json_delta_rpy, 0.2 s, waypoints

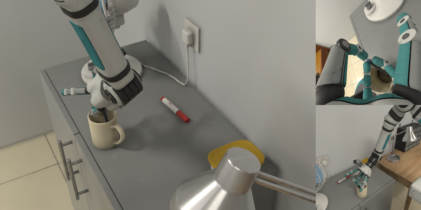R 506 290 135, 0 81 -58, 0 -58 -81, 16, tips 0 -15 129, 89 -29 145, 12 11 131, -12 11 131, -89 -29 145. Camera 236 -695 846, 33 73 -60, 89 -44 -5

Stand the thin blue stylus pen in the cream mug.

{"arm": {"position": {"x": -0.3, "y": -0.6, "z": -1.1}, "rotation": {"roll": -0.1, "pitch": 0.0, "yaw": 0.0}, "grip": 0.13, "thumb": {"thumb_x": 0.0, "thumb_y": -5.0, "thumb_z": 2.0}, "index": {"index_x": 15.0, "index_y": -5.0, "index_z": -9.0}, "middle": {"middle_x": 0.0, "middle_y": 4.0, "middle_z": 0.0}, "ring": {"ring_x": 0.0, "ring_y": 4.0, "ring_z": 0.0}, "little": {"little_x": -13.0, "little_y": -4.0, "little_z": -8.0}}}
